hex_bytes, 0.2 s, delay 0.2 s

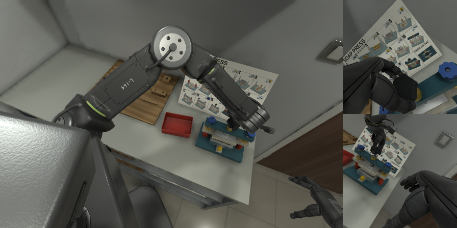R 376 502 51, -21 96 19, 31 -12 94, 81, tips 13 -10 103, 18 89 104, 3 90 105, -11 90 102, -24 88 86. L 280 549 329, -1 100 1, -26 0 -96, 49, tips 14 -8 105, 20 -69 106, 5 -69 106, -8 -34 55, -18 -33 50. Base. Camera 753, 3 83 55, 100 -4 0

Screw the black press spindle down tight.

8028098038008008000008008008008008008008008008008008008008008008007FE8068067F27F5D289A680A7C480080482B7FE80380F7FE8008007F1800800800800800800
